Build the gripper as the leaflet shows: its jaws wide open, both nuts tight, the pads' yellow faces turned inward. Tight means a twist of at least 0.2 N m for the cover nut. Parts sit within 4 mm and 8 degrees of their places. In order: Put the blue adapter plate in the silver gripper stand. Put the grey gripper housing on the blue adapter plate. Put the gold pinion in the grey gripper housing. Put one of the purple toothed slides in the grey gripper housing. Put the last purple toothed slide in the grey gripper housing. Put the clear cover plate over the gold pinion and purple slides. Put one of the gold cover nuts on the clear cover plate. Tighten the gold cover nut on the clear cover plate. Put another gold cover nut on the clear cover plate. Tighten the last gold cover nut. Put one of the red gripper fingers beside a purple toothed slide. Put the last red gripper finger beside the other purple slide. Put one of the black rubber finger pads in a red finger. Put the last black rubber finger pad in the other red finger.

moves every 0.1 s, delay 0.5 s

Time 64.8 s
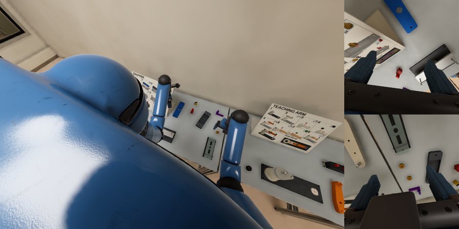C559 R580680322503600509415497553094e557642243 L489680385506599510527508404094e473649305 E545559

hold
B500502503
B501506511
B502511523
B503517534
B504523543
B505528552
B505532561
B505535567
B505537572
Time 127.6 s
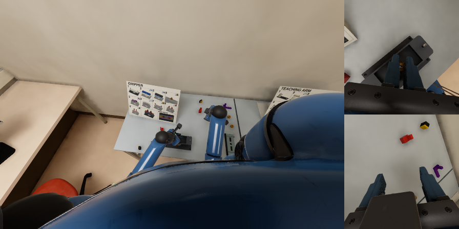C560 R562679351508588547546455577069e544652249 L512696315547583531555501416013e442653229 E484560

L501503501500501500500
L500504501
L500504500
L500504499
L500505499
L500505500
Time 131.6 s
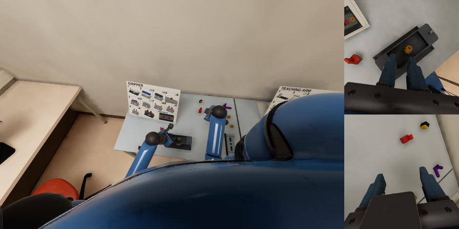C560 R562679351508588547546455577069e544652249 L497689312543585532560500420023e438652222 E484560

L448485509498485506500
L447486509498484506500
L447486509499484505500
L447485509500484505500
L447486510500484505500
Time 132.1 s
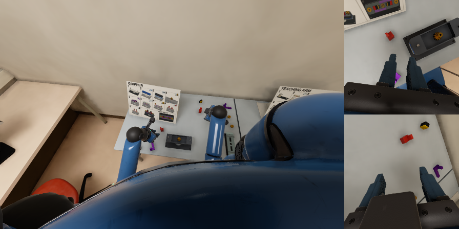C560 R562679351508588547546455577069e544652249 L469678315528589535576502435023e440652219 E484560

L446486510500484505500
L446486510501485506500
L447486510502485506500
L449486510502486505500
L451487509502487504500
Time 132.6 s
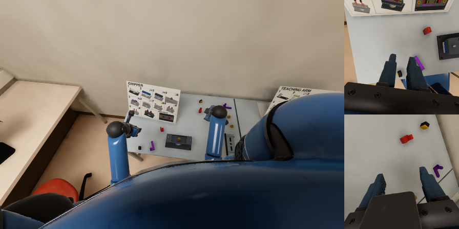C560 R562679351508588547546455577069e544652249 L440670319509592539591508460023e442653225 E484560

L457489508503489504500
L464490507503491504500
L473492505502493503500
L481495503501495502500
L490497502
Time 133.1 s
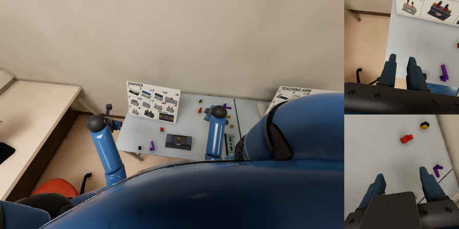C560 R562679351508588547546455577069e544652249 L411663324490591541598517487023e440652235 E484560

hold
hold
hold
B499498500
B496492500
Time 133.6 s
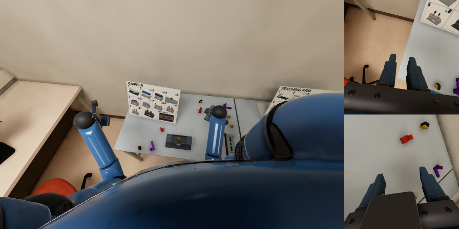C560 R562679351508588547546455577069e544652249 L395659327480588542598521501023e436651242 E484560

B493483500
B490474500
R505501499500500501500 B487467500
B484462500
B483460501
B482459501
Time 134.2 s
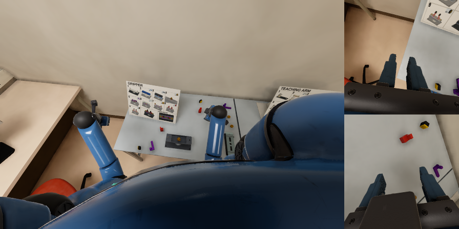C560 R562679351508588546546455577069e545652249 L396659327480589542598521501023e437651243 E484560

R498499500 B483460500
B484463500
L499500500 B487468500
B490475500
B493483500
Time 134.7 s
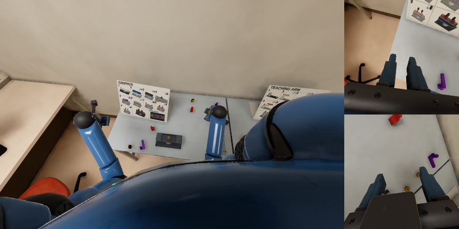C560 R562679351507588546546456577069e543652249 L395658327480588542598522501023e435651243 E484560

B496492500
hold
hold
hold
hold
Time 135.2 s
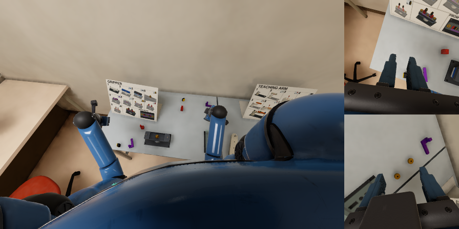C560 R561679351507588547546456577069e543652249 L395658327480588542598522501023e434651243 E484560

hold
hold
hold
hold
R500501505500505502465
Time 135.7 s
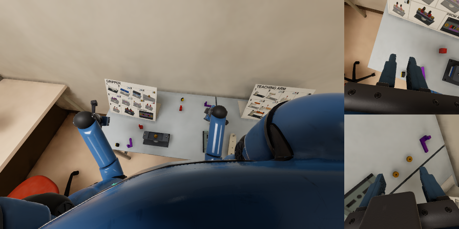C560 R562679351508588546546455577069e545652249 L396659327480588542598521501023e437651243 E484560

R503503511501511505500
R505505518501515508500
R507507525501519510500
R509509531501523512500
R510511535501526513500
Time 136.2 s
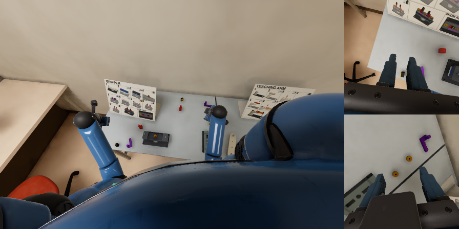C560 R562679351508588546546456577069e544652249 L395658327480588542598522501023e435651243 E484560

R510512538502528513500
R510513540502528513500
R511515540502528513500
R511517540502528513500
R510520539502526512500
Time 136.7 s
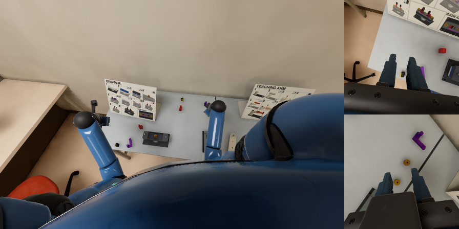C560 R565682363508589545575465556034e546653260 L395658327480588542598522501023e435651243 E484560

R509522535502522510500
R508523528502517508500
R506521521501512505500
R503518513501506502500
R501513508
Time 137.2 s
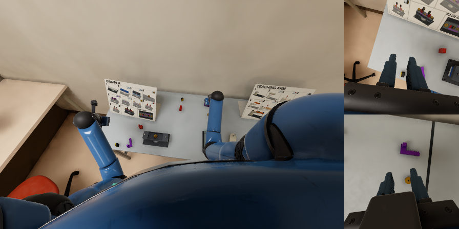C560 R571691385509590543599486507034e550649282 L395658327480588542598522501023e435651243 E484560

R501507503
R501502500500500500500
R500500499
hold
R500501500
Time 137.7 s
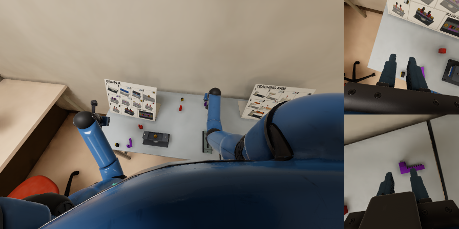C560 R574703399510590542598500478034e553644296 L395658327480588542598522501023e435651242 E484560

R501507503500498500500
R502513506500497500500
R502517507500497500500
R502519508500496501500
R502518508
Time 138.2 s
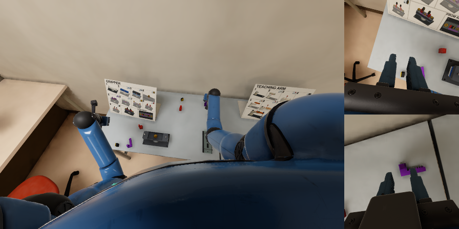C560 R574705400510590543598500478034e553644297 L395658327480588542598522501023e435651243 E484560

R501516508
R500513506
R500509504
hold
R501500501
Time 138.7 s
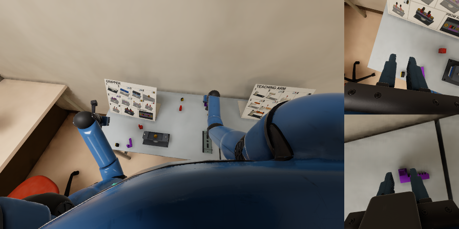C560 R576713404507590543599500484034e555641302 L395658327480588542598522501023e435651243 E484560

hold
R500500500500500500466
hold
hold
hold
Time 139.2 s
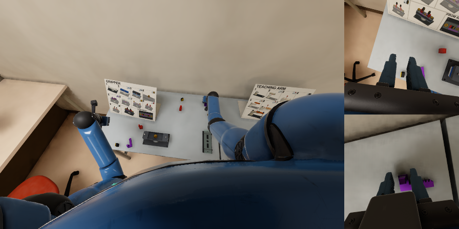C560 R576719406507590543599500484034e556637308 L395658327480588542598522501023e435651243 E484560

R500499499
hold
hold
hold
R500490500
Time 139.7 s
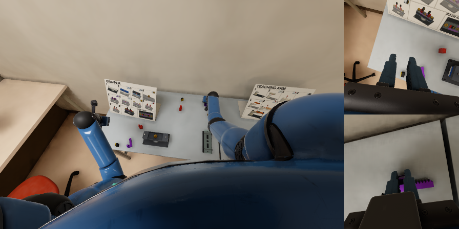C560 R576719406507590543599500484011e556637308 L395658327480588542598522501023e435651243 E484560

R499480500
R496474497
R491473493500501500500
R480474486500503501500
R469476479500504502500
R463480474501504502500
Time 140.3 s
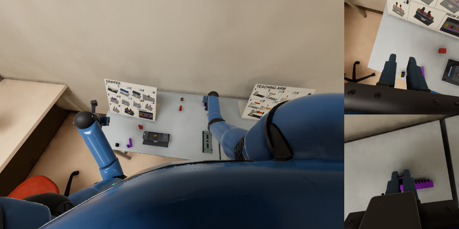C560 R576717406507590543599500484011e556638307 L395658327480588542598522501023e435651243 E484560

R460484472501503502500
R458488471500502501500
R457490471500502501500
R457491470
R457492470499500501500
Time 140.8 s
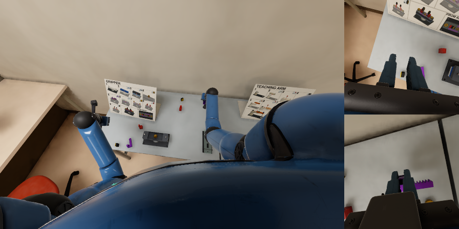C560 R567703400507590543598502480011e551644296 L395658327480588542598522501023e435651243 E484560

R457492471
R457493470500499500500
R457494470
R457495470500498500500
R456495470499497500500
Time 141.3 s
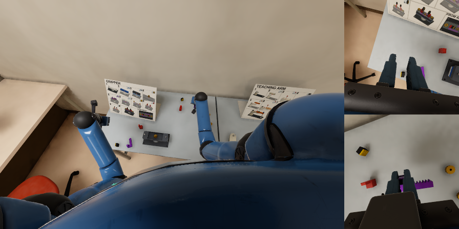C560 R544696384507590544597504476011e545650279 L395658327480588542598522501023e435651243 E484560

R456495470499497499500
R456496470
R457497470500497499500
R456497470
R456498470499497500500
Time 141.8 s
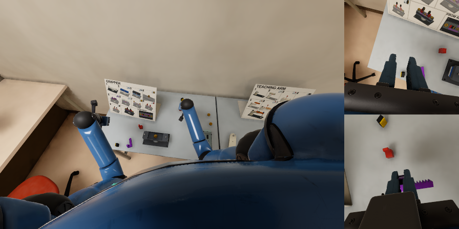C560 R521692368506590544597504478011e543652267 L395658327480588542598522501023e435651243 E484560

R456499470499497499500
R456499470
R456500471500498500500
R456502471
R457505471
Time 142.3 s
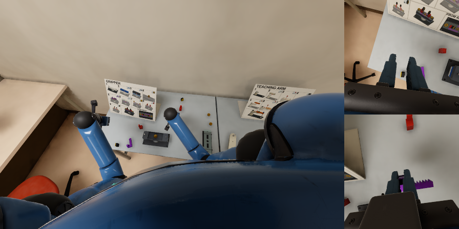C560 R496689351506590544598502482011e541652263 L395658327480588542598522501023e435651243 E484560

R461508472
R467511477
R474514482
R484516489499499500500
R493515495499498500500
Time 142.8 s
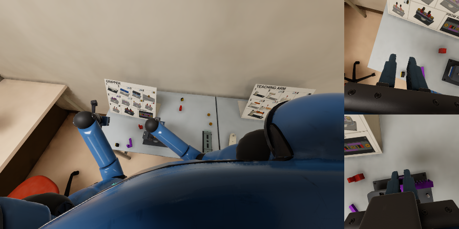C560 R472689334506590544599501486011e535652265 L395658327480588542598522501023e435651243 E484560

R497508498
hold
hold
hold
R500501500
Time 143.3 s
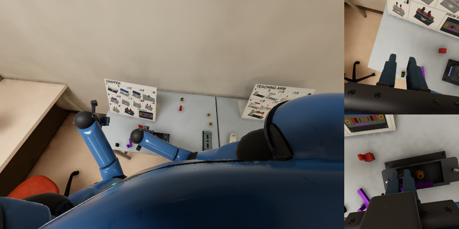C560 R456696323506590544599500486011e526650266 L395658327480588542598522501023e436651243 E484560

R500502500
R500503500
R500504500
R500504500
R500504500
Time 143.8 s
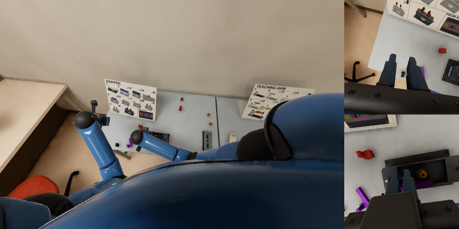C560 R455698322505590543599500487011e526650266 L395658327480588542598522501023e435651243 E484560

R500504500
R500504500
R500504500
R500504500
R500504500
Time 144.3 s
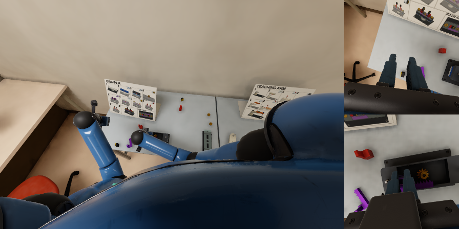C560 R455700322505590543599500487011e526650266 L395658327480588542598522501023e435651243 E484560

R500504500
R500503500
hold
hold
R500501500500500500515
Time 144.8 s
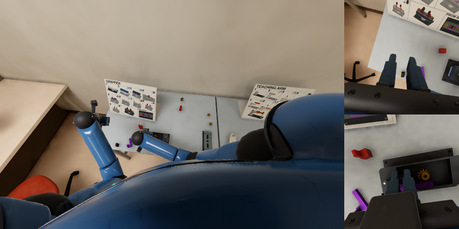C560 R455703322505590543599500487011e526650266 L395658327480588542598522501023e435651243 E484560

R500501500500500500510
hold
hold
hold
hold
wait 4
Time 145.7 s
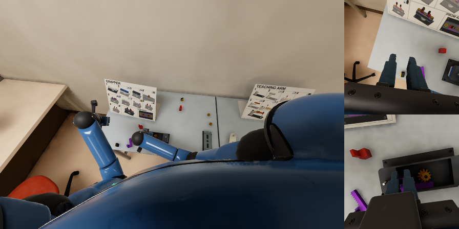C560 R455704323505590543599500487011e526650266 L395658327480588542598522501023e435651243 E484560

R500491495
R499482492
R500477491500501501500
R502475494500503502500
R505471504499506505500
R509467516497508509500
R513466525497510511500
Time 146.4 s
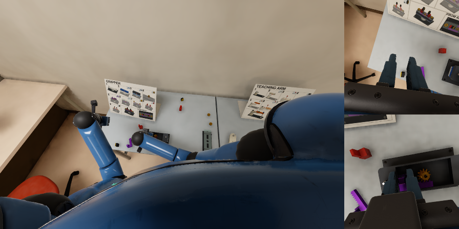C560 R455703322505590543599500487021e526650266 L395658327480588542598522501023e435651243 E484560

R515466530498511512500
R515465532498511513500
R515465532498511513500
R515464532498510512500
R514464532499509511500
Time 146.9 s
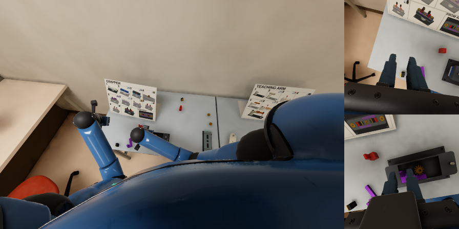C560 R457687323501591541598509480021e528651266 L395658327480588542598521501023e436651243 E484560

R514465532499508511500
R514468530499507510500
R512472525499506508500
R510477521499504507500
R508484516499503505500
